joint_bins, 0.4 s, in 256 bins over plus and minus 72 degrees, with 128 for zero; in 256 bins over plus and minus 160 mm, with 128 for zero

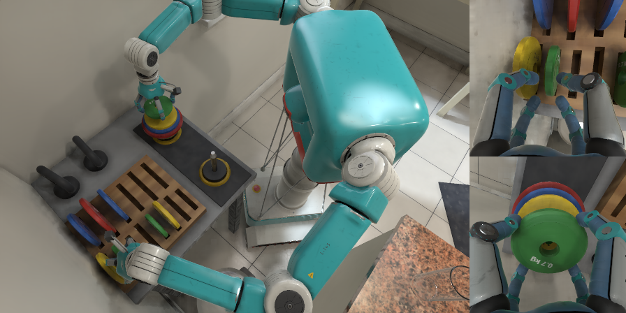R joints 91 35 -75 71 93 -88 37, 555 -119 908, 2 0 -100, 95 30 2, 86, tips 0 -49 123, 52 0 123, 0 50 123, -47 0 123. L joints 53 55 -39 77 -110 64 -65, 643 353 857, 50 -21 -84, -5 -97 22, 34, tips 0 24 123, 24 0 123, 0 -23 123, -24 0 123. Torso joints 378. Base. Camera 382 499 1670, -7 -47 -88, -99 11 2

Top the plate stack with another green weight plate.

126 127 127 127 127 131 127 143 128 128 128 128 128 128 128 128 128 128 128 128 129 123 125 120 126 125 125 68 128 128 128 128 128 128 128 128 128 128 128 128 128 128 128 128
